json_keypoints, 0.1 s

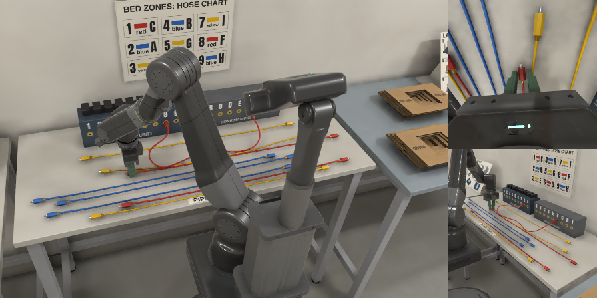R 443 247 17, 0 0 -100, 100 0 0, 20. Base. Camera -611 331 1006, 71 -28 -65, -33 -94 6
{"arm": {"points": [443.6, 247.2, 137.2, 423.6, 246.9, 17.2, 463.3, 246.8, 17.2]}, "base": [0.0, 0.0, 0.000]}

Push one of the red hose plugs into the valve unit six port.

{"arm": {"points": [443.7, 247.3, 136.6, 433.5, 247.0, 16.6, 453.5, 246.9, 16.6]}, "base": [0.1, 0.0, 0.000]}
